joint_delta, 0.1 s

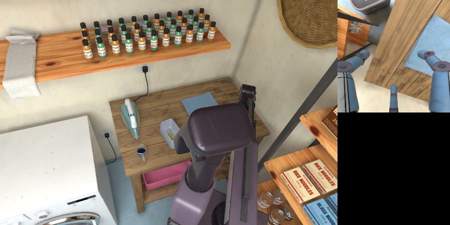R joints -11 101 99 0 -90 -31, 680 128 165, 1 0 -100, 74 67 1, 117, tips 0 -67 147, 58 33 147, -57 33 147. Torso joints 771. Camera -288 156 1250, 59 25 -77, 44 -90 4

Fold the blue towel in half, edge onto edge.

R500499499498495499501t500500500i501500500m499501500
